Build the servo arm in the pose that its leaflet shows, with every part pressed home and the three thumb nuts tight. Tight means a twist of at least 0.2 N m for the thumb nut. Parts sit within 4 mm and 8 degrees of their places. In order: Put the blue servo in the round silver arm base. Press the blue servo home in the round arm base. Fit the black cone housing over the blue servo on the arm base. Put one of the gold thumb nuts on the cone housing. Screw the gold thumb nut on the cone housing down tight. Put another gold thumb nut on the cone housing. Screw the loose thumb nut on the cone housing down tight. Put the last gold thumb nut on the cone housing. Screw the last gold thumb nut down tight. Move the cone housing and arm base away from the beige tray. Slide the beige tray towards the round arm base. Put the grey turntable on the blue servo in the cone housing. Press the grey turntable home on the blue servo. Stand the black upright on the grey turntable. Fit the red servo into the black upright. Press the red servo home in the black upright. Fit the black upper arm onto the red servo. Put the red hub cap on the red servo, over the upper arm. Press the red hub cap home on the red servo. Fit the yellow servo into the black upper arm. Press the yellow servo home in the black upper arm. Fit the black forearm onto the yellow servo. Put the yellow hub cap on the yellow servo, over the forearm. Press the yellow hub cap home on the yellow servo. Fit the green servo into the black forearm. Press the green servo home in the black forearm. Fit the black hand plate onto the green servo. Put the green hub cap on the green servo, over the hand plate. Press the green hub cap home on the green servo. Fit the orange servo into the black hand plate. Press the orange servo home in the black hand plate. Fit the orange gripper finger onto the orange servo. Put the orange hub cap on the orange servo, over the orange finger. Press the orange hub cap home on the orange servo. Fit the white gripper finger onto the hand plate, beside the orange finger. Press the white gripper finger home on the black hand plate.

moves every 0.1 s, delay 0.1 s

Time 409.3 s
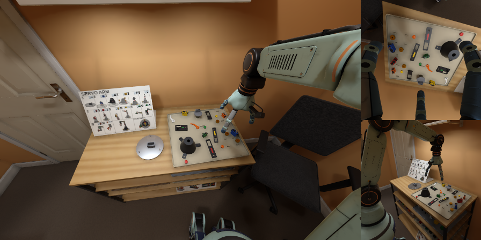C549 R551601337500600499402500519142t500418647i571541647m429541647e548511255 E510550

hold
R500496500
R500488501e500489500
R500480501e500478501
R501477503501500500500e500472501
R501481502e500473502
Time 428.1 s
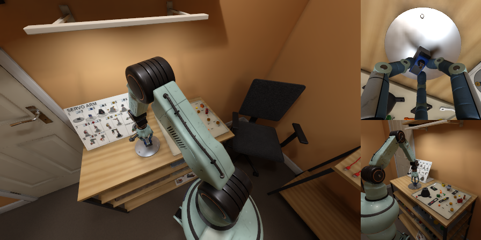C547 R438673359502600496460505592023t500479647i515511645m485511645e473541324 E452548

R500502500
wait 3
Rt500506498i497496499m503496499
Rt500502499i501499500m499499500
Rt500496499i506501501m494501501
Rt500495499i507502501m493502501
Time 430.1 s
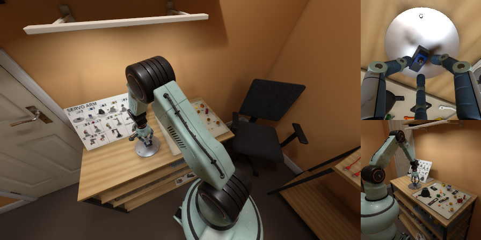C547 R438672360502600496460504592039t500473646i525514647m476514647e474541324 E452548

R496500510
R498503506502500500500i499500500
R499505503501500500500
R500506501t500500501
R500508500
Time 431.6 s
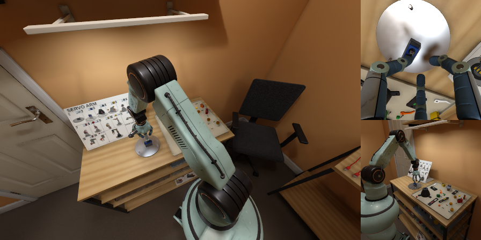C547 R437669364500600499460501592037t500473647i523513647m476514647e475540324 E452548

hold
R500498500t500488500i510506500m490505500
R500494500t500476500i520512500m480511500
R501487500t500468500i529517500m472516500
R503482501500499500500t500473500i525515500m475515500
R510479502500497500500i516509499
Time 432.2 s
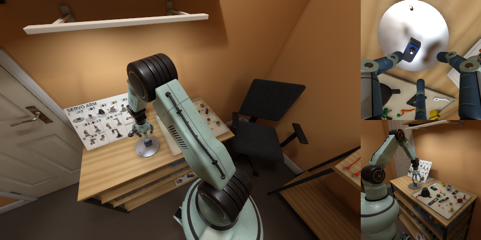C547 R437666364500600500460500592081t500450647i541524648m459524647e476538323 E452548

R519479503500495500500
R530482506500492500500
R539487507500489500500
R544493508500487499500
R546497508500487499500
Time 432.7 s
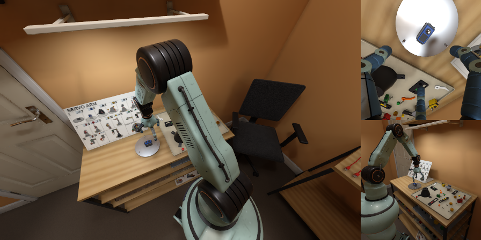C547 R449656367499600500449500586115t500434647i557533647m443533647e485530320 E452548

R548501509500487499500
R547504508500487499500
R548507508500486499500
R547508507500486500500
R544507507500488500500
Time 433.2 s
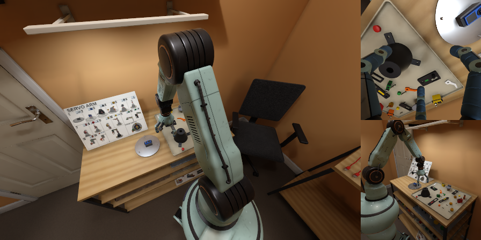C547 R475657371500600500429500570115t500434647i557533647m443533647e497526322 E452548

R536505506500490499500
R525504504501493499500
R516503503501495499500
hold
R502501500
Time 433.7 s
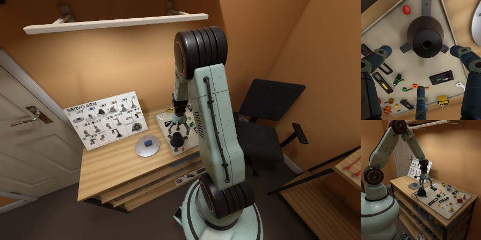C547 R492660374499600500418499557115t500434647i557533647m443533647e504526326 E452548

hold
hold
R499500499500498500500
R498500497500496500500
R497500494499493500500
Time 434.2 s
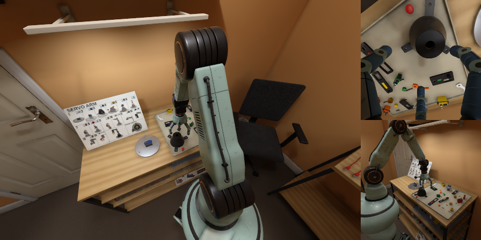C547 R493660373500600500416499555115t500434647i557533647m443533647e504526326 E452548

R495501492499489500500
R493501490500486500500
R493501488500485499500
R493503488500485499500
R494505490500486500500
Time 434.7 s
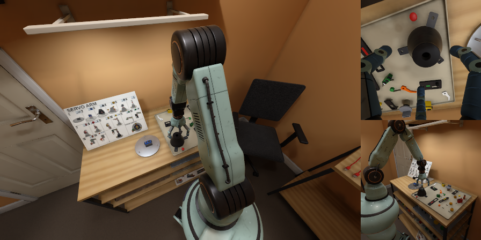C547 R490661368501600500406501534115t500434647i557533647m443533647e502525324 E452548

R495509492500489500500
R497513494499493500500
R498518497499496500500
R499521499
R500522500
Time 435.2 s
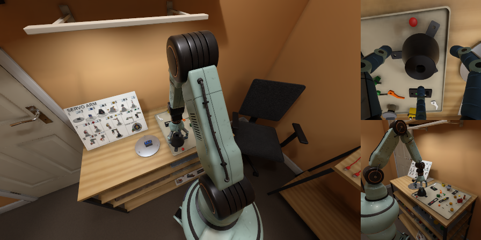C547 R488668365501600499402501519115t500434647i557533647m443533647e500527326 E452548

R500522500
R500520500
R500517499
R500512499
R500507500
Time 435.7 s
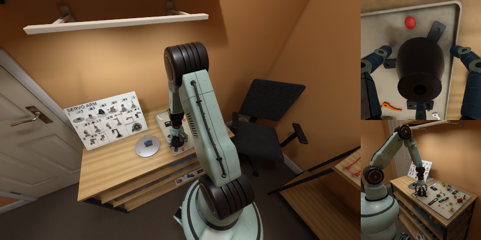C547 R488679364501600499402501519115t500434647i557533647m443533647e497535333 E452548

R500503500
hold
hold
Rt500507500i496498500m503498500
hold
Rt500505500i496498500m503498500
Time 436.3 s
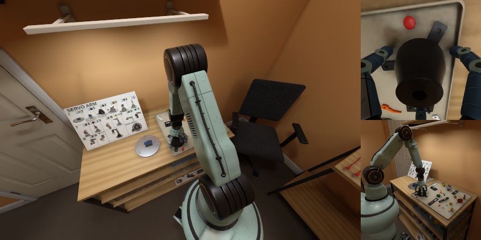C547 R488680365501600499402501519110t500438647i555532647m444532647e496536335 E452548

Ri496497500m503498500
Ri496497500m504498500
Rt500496500i496497500
Ri495498500m504498500
Ri495498500m504498500
